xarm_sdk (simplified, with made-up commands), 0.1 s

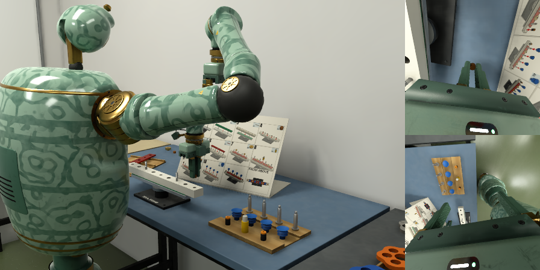R 288 -338 387, 0 0 -100, -99 -17 0, 110. L 515 36 76, 0 1 -100, 100 0 0, 13. Base. Camera -510 -1134 586, 66 72 -23, 74 -67 -1
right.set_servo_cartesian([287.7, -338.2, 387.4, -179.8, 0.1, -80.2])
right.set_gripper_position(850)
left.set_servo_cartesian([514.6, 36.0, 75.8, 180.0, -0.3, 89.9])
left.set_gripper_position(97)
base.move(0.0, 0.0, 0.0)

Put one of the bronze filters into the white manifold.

right.set_servo_cartesian([287.6, -338.1, 387.5, -179.8, 0.1, -80.3])
left.set_servo_cartesian([494.0, 17.5, 117.5, 180.4, -0.4, 89.9])
left.set_gripper_position(0)
